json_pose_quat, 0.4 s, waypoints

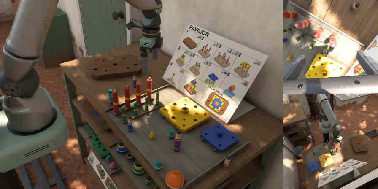R 512 -48 1061, 0 0 -100, 82 58 0, 110. Base. Camera -2 -743 1533, 46 67 -59, 83 -56 0
{"arm": {"position": [0.512, -0.048, 1.061], "rotation": [0.002, 0.461, 0.888, -0.002], "gripper": 0.110}, "base": [0.000, 0.000, 0.000]}

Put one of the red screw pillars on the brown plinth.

{"arm": {"position": [0.515, -0.044, 1.043], "rotation": [0.001, 0.262, 0.965, -0.002]}}
